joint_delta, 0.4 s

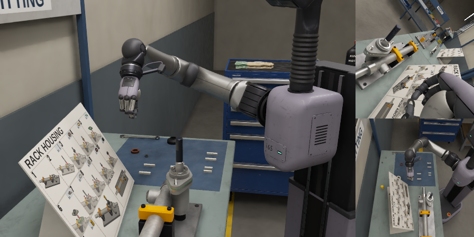R joints 115 70 91 99 -62 -79 -25, 464 -210 239, 0 0 -100, 53 85 0, 4, tips 15 26 91, 16 49 91, 5 38 55, -8 36 48. Torso joints 735. Base. Camera 782 759 572, -41 -86 -31, -90 43 -1

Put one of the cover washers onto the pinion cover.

R475369515444568491401496t500504498i501496498m500500500r500500500 B500500500
